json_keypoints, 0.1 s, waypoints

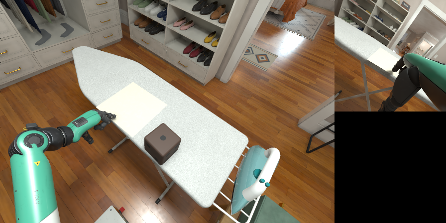R 425 365 880, 34 2 -94, 94 5 34, 82, tips 21 -12 152, 22 127 154, 9 54 93. Camera 312 -24 1477, 51 34 -79, 66 -75 11
{"arm": {"points": [384.2, 363.1, 992.9, 377.5, 363.0, 862.7, 472.9, 367.7, 897.5], "thumb": [21.3, -11.7, 152.5], "index": [22.0, 126.6, 153.8], "middle": [8.5, 54.2, 93.1]}}

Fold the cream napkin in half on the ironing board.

{"arm": {"points": [391.0, 362.5, 992.9, 384.1, 362.3, 862.7, 479.9, 367.0, 897.6], "index": [21.4, 127.3, 153.5], "middle": [8.5, 54.1, 92.9]}}
